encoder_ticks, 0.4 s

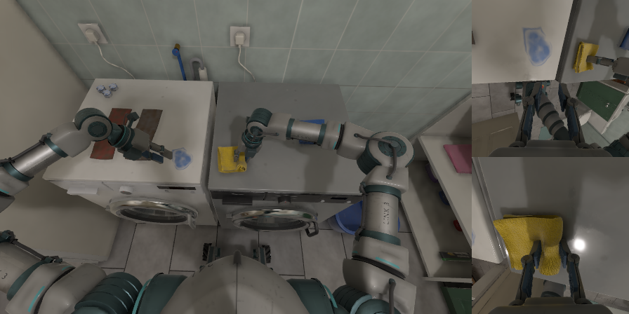R joints 103 24 -102 96 -79 68 -115, 498 -7 870, -2 23 -97, 7 -97 -23, 33. L joints 127 72 -114 117 119 -67 49, 437 250 976, 9 -49 -87, 15 -85 50, 30. Torso joints 273. Base. Head 2 61. Camera 118 4 1558, 49 1 -87, 3 -100 0
3224,2319,888,3137,1152,2826,739,33,3490,2867,754,3378,3407,1283,2607,30,273,0,0,2048,2068,2738

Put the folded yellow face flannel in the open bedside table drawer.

3208,2327,902,3145,1152,2796,735,13,3490,2867,755,3378,3407,1282,2607,30,273,0,0,2048,2068,2738
